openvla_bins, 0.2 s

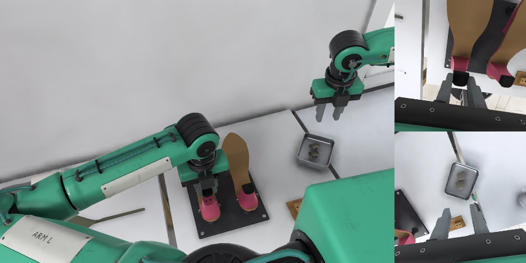R 361 -43 798, 12 65 75, 99 -10 -7, 36. L 24 145 723, 12 66 75, 97 -25 6, 27. Camera 1612, -12 -65 -75

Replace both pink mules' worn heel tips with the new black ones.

128 128 128 128 128 128 83 130 136 131 130 127 129 0
